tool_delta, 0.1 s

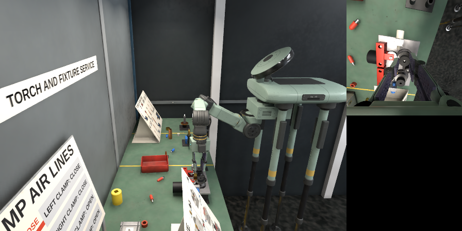R 115 608 927, 0 100 0, 99 0 16, 25. Base. Camera 730, 0 35 94, 100 1 0

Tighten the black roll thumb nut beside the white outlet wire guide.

R500500500500500501490
